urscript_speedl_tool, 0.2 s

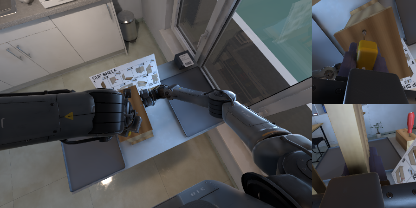R -149 743 259, -93 -1 -37, -37 0 93, 20. L -98 528 88, 0 100 0, -97 0 25, 26. Base. Camera 963, 0 94 33, 100 0 0

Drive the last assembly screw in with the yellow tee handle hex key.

speedl(in_tool([0.000, 0.000, 0.000, 0.00, 0.00, 0.00]), a=5) # right
rq_move(255) # right
speedl(in_tool([0.000, -0.004, -0.002, 0.00, 0.00, -2.01]), a=5) # left
rq_move(255) # left
set_base([0.000, 0.000, 0.00])
